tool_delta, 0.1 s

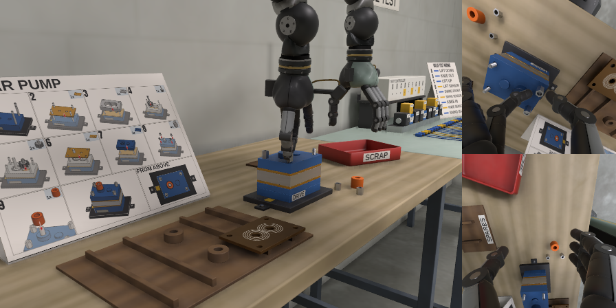R 308 144 1025, 0 100 0, 74 0 -67, 103, tips 0 -61 145, 23 59 147, 0 59 147, -23 59 147. L 116 164 810, -1 99 14, -32 13 -94, 22, tips 0 20 145, 23 -103 129, 0 -19 147, -23 -100 131. Base. Camera 287, 0 21 98, 100 1 0

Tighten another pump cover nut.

R500500500500500500501t500500500i500500500m500500500r500500500 L501500501500500444500t500500500i500500500m500500500r500497497 B500500500
